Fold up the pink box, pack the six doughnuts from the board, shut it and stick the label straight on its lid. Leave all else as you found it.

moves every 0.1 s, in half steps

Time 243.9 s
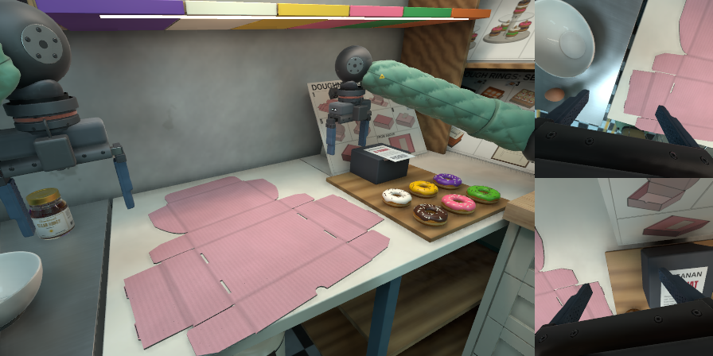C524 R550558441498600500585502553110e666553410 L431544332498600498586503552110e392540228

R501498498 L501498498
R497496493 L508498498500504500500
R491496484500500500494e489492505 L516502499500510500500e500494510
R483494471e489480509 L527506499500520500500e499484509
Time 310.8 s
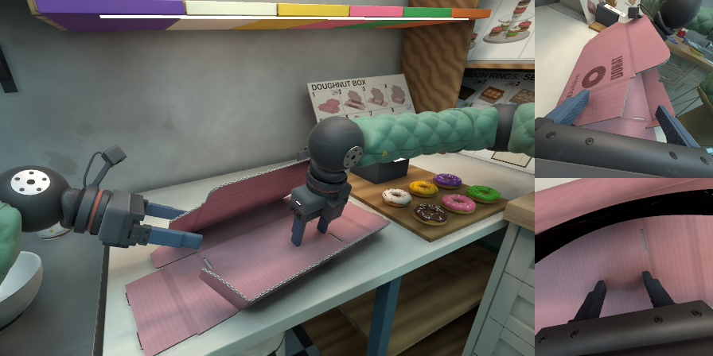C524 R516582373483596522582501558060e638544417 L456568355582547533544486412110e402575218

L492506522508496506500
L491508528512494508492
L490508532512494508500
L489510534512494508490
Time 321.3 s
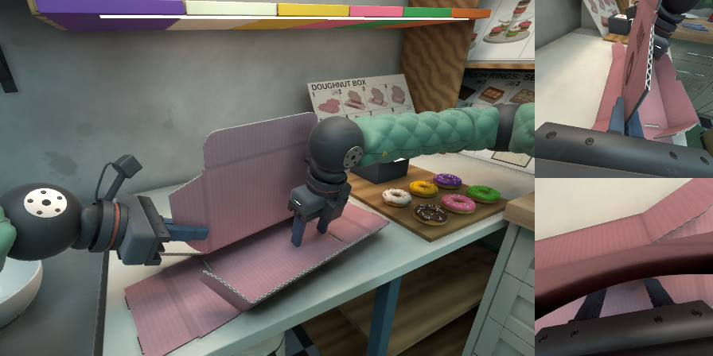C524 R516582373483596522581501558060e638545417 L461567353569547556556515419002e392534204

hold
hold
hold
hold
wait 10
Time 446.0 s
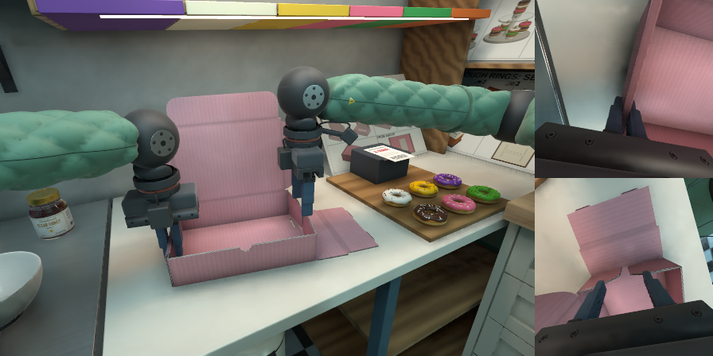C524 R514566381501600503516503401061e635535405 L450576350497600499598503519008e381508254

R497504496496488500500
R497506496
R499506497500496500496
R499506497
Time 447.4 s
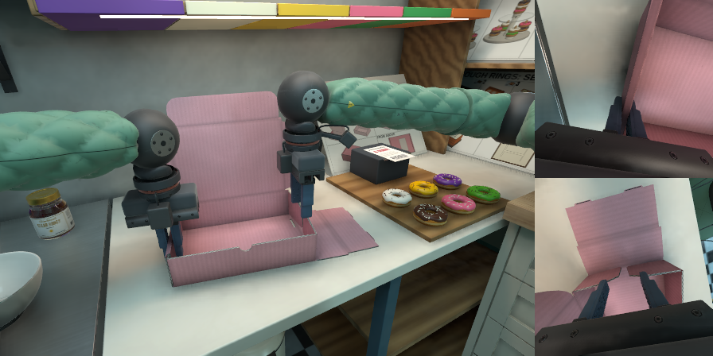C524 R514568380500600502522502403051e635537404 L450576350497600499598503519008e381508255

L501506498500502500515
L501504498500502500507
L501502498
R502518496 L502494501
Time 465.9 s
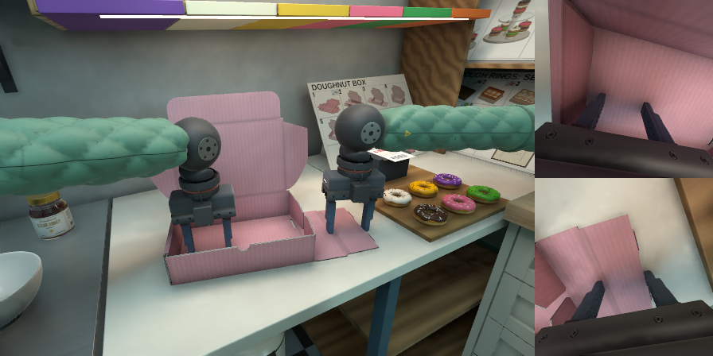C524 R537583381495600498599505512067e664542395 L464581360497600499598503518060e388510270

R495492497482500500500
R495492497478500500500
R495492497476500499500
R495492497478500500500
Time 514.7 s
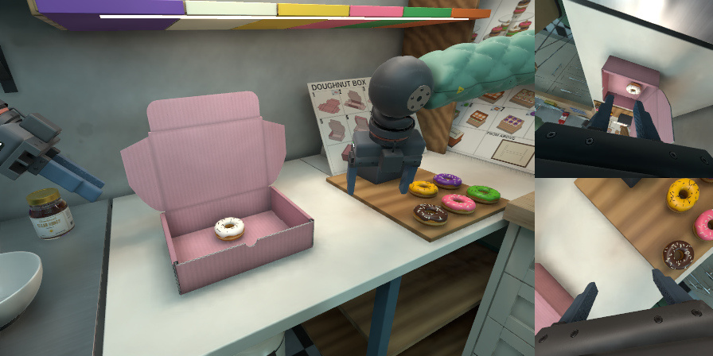C524 R552561381505594533599499489091e671499390 L436536345563576519459511591033e373506213

R603496504512520499500
R603498504513520500500e587530450
R594510504513522500500
R559514502507514499503
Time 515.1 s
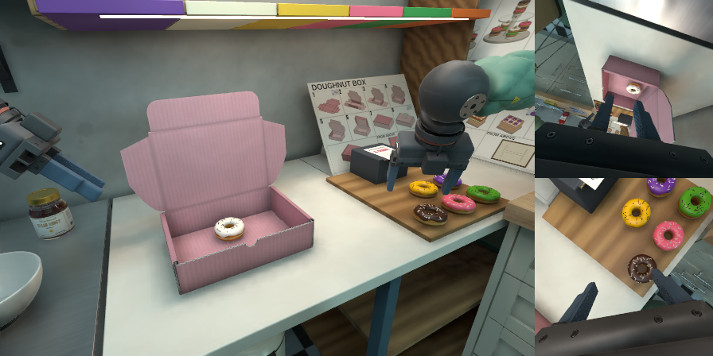C524 R572562382510591540597501475091e691506379 L436536345563576519459511590033e373505213

R524508501
R502500501501502498500
R498498499501500498497
hold
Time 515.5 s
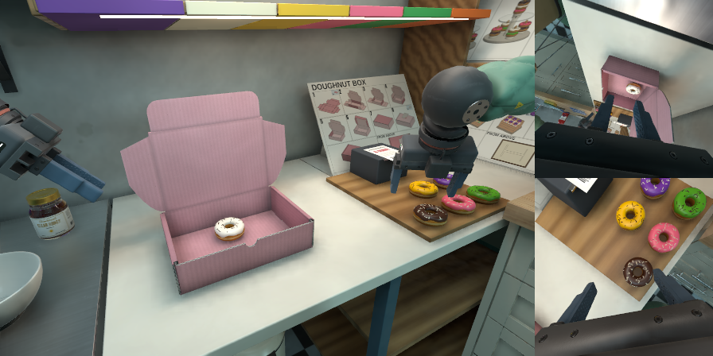C524 R573563383511591540597500474091e693508378 L436537345563576519459511591033e373506214

R502496496500500500500
hold
hold
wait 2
R501496498500500500503
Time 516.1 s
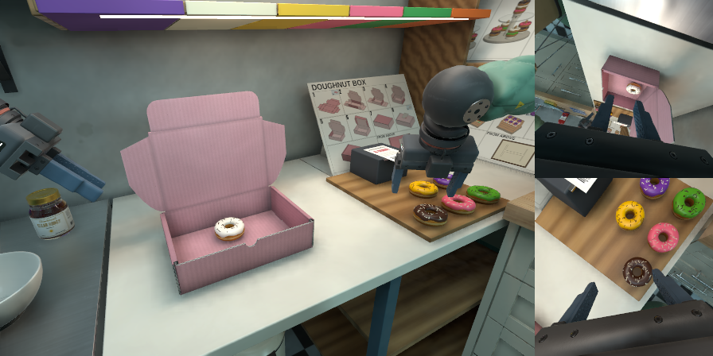C524 R573563382511591540596500474091e693508377 L436536345563576519459511591033e373506213

R504496504502500501497
R513496518502502501500
R525500535502502501497
R534502548502502501500
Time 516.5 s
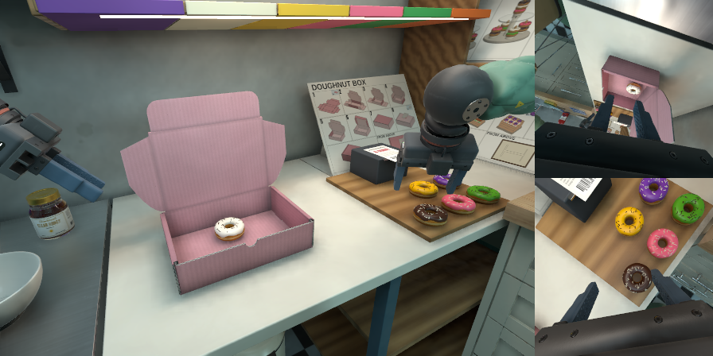C524 R576563386511591541596501473088e697510375 L436536345563576519459511591033e373506213

R541502561503504499500
R541500565503504499497
R539500562503504499500
R541500561504504500500
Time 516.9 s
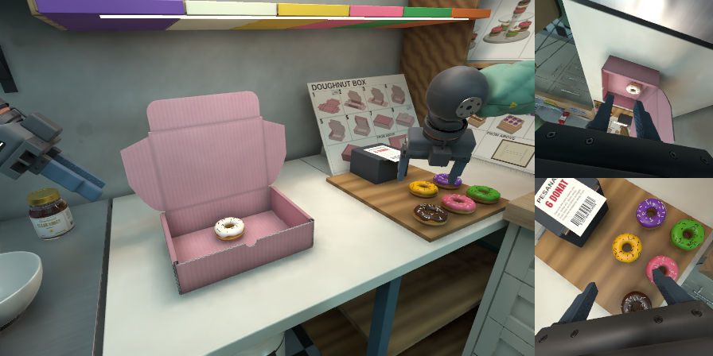C524 R584564400512590542596501470088e704514368 L436536345563576519459511590033e373506213

R540506560
R537518556502504501500
R526534542
R513546522
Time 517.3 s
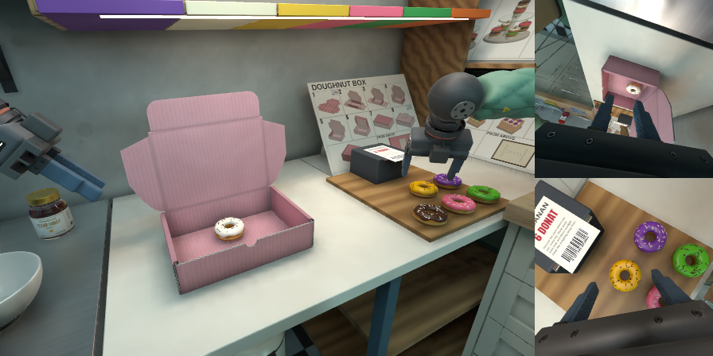C524 R591568411513590542595501468088e709518364 L436536345563576519459511590033e373506213

R504548509503500499500
R501536503
R501520498
R500506496
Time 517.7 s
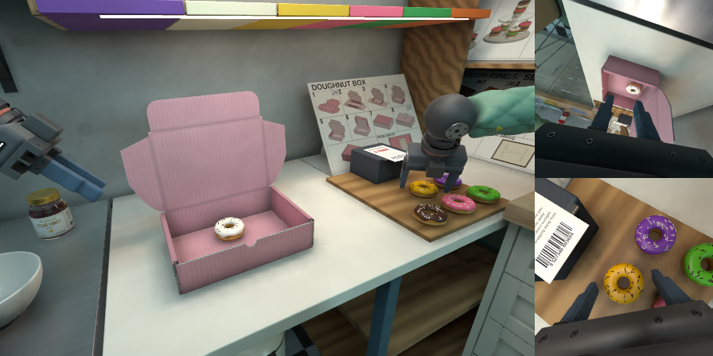C524 R592577413513589543595501468088e709520364 L436536345563576519459511591033e373506213

hold
hold
R500498500500500500497
R500498500500500500508
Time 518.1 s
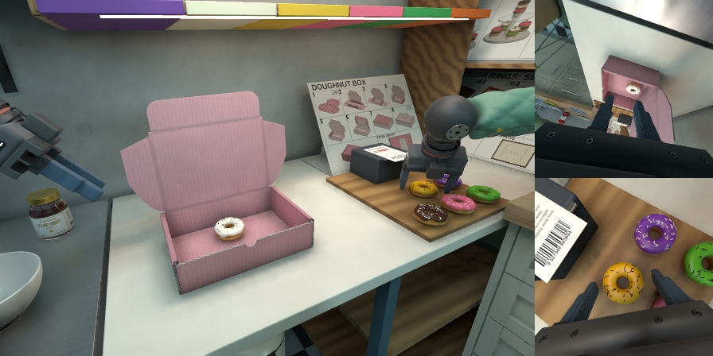C524 R592577413513589543595501468085e709520364 L436536345563576519459511591033e373506213

R499496497500500500497
hold
hold
R501496498500500500497
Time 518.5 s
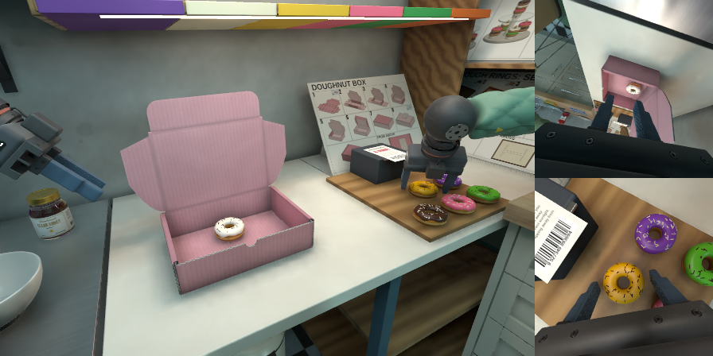C524 R592577413513589543595501468082e709520364 L436536345563576519459511591033e373506213

hold
R499498497500500500497
Re491490509
R499496497500500500497
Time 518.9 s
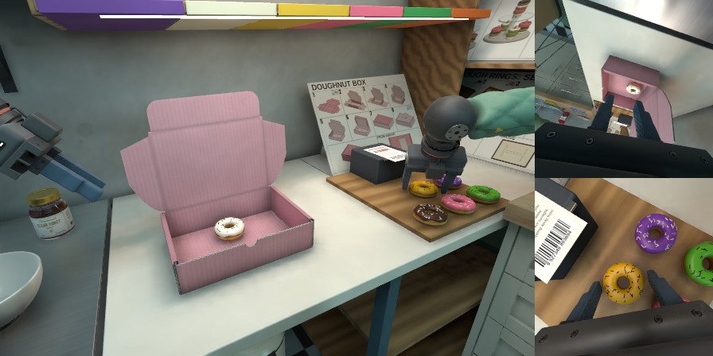C524 R592577413513589543595501468076e709520364 L436536345563576519459511590033e373506213

hold
R502496496500500500497
hold
R499498497500500500497
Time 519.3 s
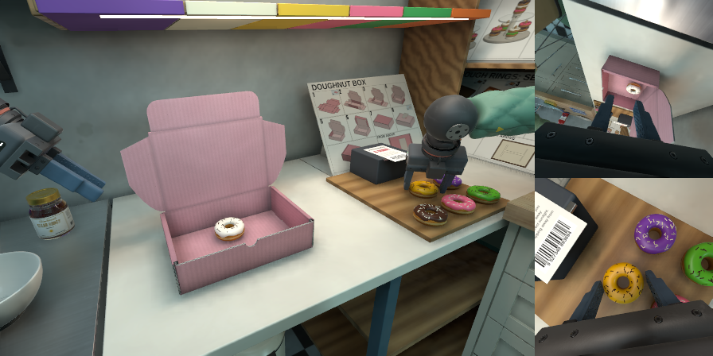C524 R592577413513589543595501468070e709519364 L436536345563576519459511591033e373506213

hold
R499496497500500500497
R501496498
R501496498502500501497
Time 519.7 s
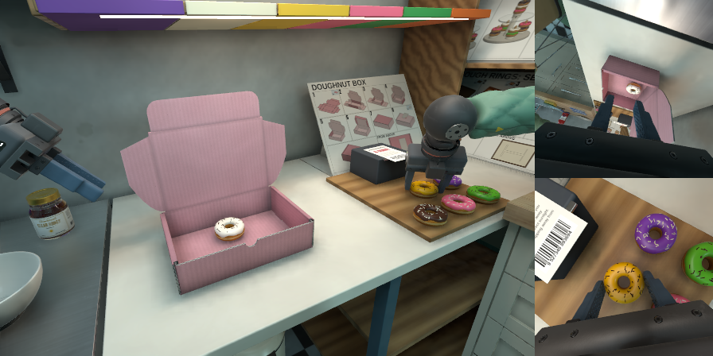C524 R592577413513590543595501468064e709519364 L436536345563576519459511591033e373506213

hold
R499496497500500500497
hold
R499496497500500500497
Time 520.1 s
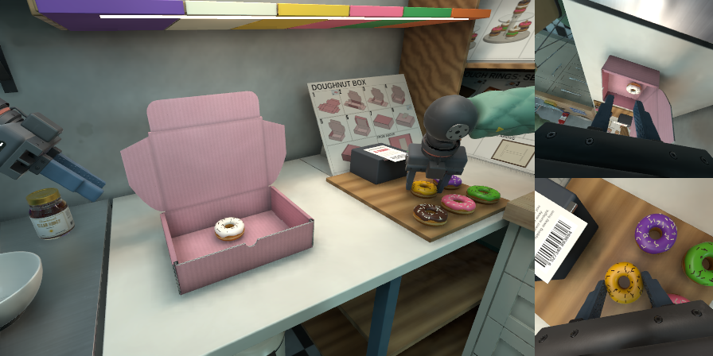C524 R592577413513589543595502468058e709519364 L436536345563576519459511591033e373506213

hold
hold
hold
R501498498
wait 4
R499496497
R497494496
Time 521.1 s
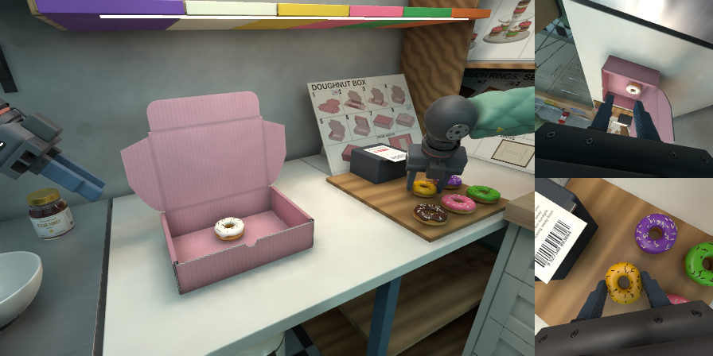C524 R592577413513589543595502468055e709519364 L436536345563576519459511591033e373506213

hold
hold
hold
R500500496
R500502496
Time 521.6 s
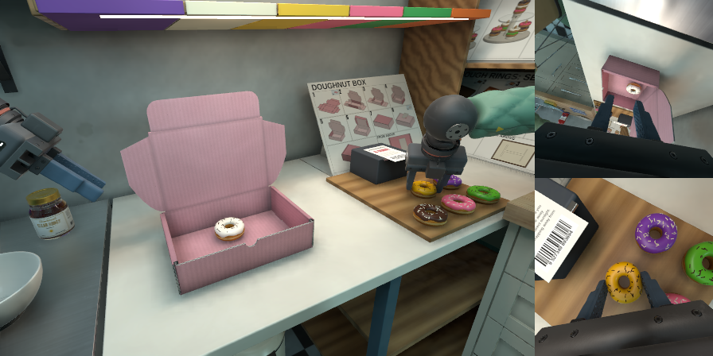C524 R592577413513589543595502468055e709519364 L436536345563576519459511591033e373506213

hold
hold
R499490497
R499484497
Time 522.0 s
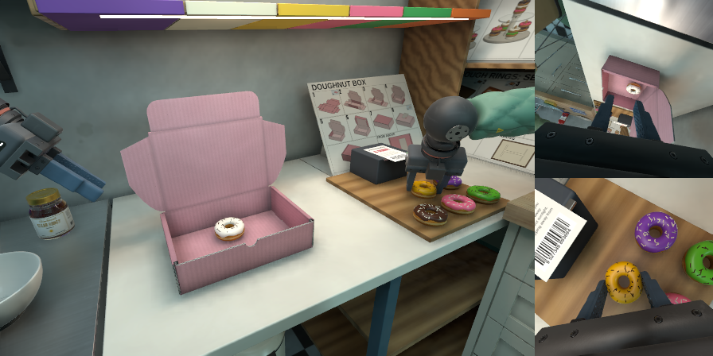C524 R592577412513589543595502468055e709519364 L436536345563576519459511591033e373506213

R499476497
R499472497
R500468500
R501470498
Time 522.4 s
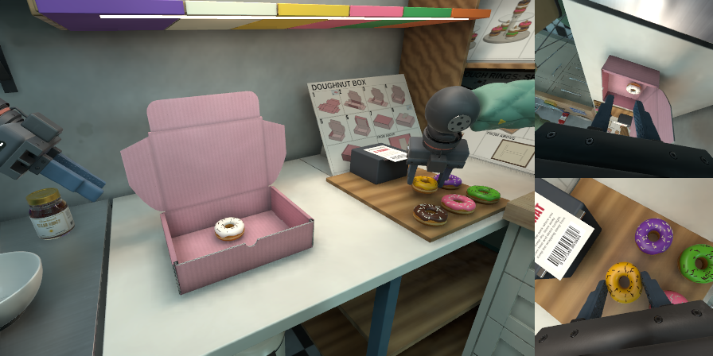C524 R592572413513589543595502468055e709519364 L436536345563576519459511591033e373506213

R501480498
hold
hold
R499496497
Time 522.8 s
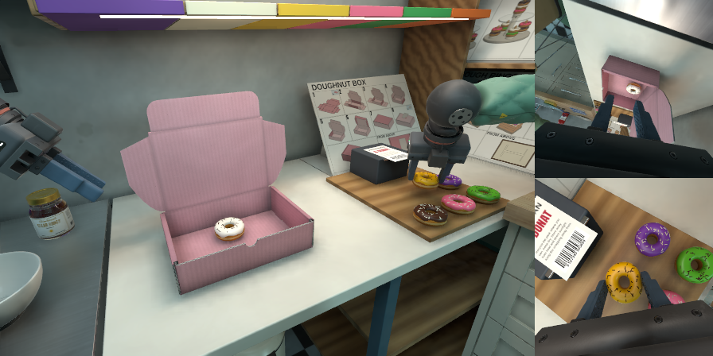C524 R592570413513589543595502468055e710518363 L436536345563576519459511590033e373506213

hold
R497494496
R487484494500496500500
R474470489500492500500
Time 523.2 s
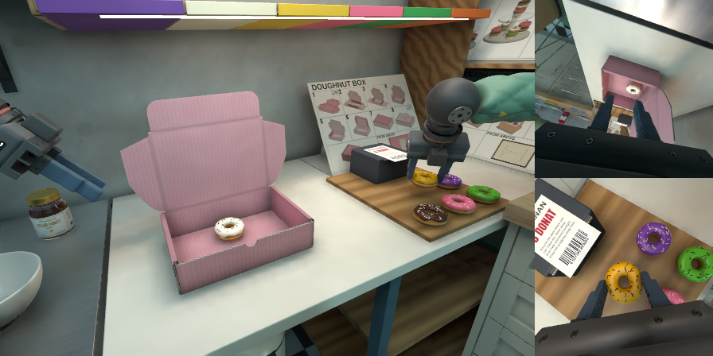C524 R591569412512590543595502469055e709518364 L436536345563576519459511590033e373506213

R451458482500484500500
R429454476500478500500e451462545
R418454473501474498500
R418458472501474498500
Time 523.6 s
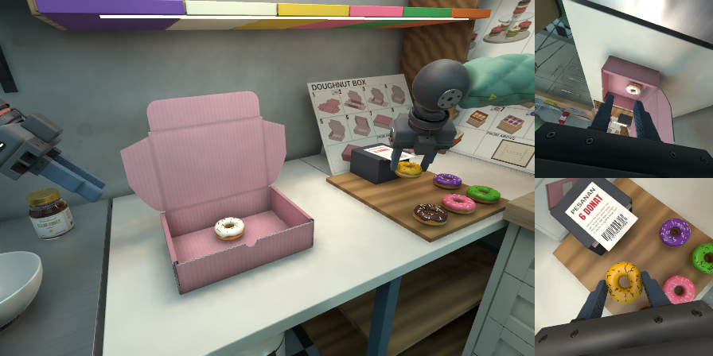C524 R576560407506589545599501485055e701512371 L436536345563576519459511590033e373506213

R416470472500472500500
R414484471499472502500
R411492472499470502500e429468549
R413496473500470500500
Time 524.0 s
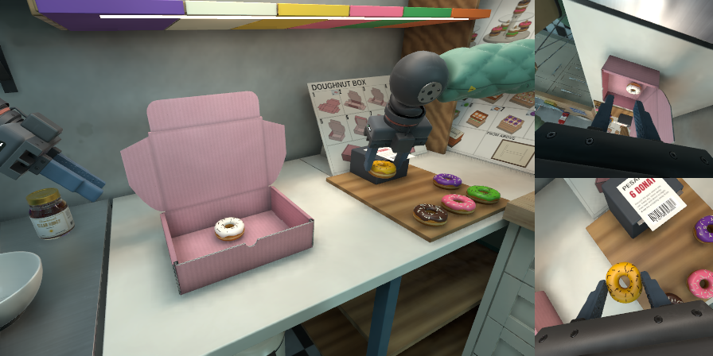C524 R560557402497590545600501503055e688505381 L436536345563576519459511591033e373506213

R410496471502470501500
R407500467500470500500e417476546
R409496468499472502500
R410496469499472502500
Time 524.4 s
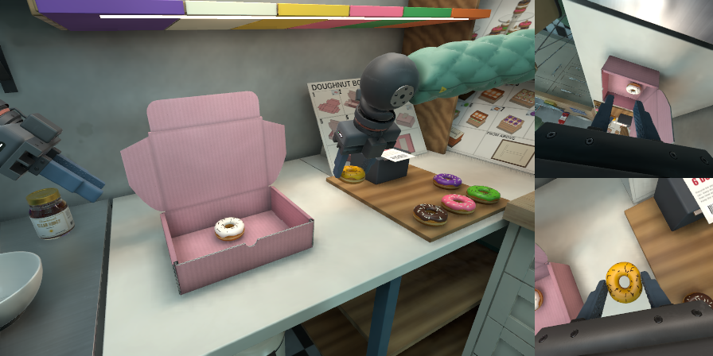C524 R541557396488589543597501524055e673499389 L436537345563576519459511591033e373506213

R411496472502470501500e418480535
R411496472502470501500
R412496470499470502500
R414498471499472502500e420490527
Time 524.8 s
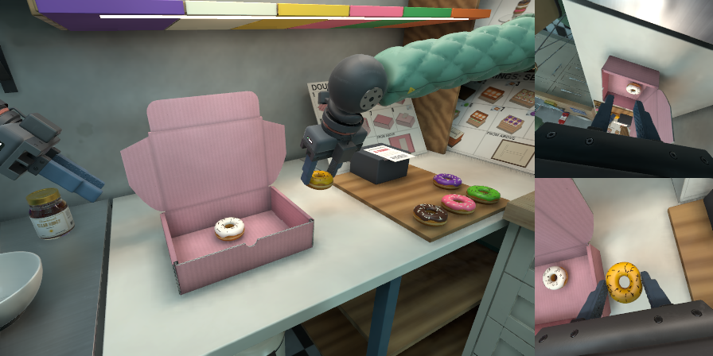C524 R520557389478589539588501547055e656496396 L436536345563576519459511591033e373506213

R411498472499470502500
R412496470500470500500
R412498470500470500500e413494522
R414498471499472502500
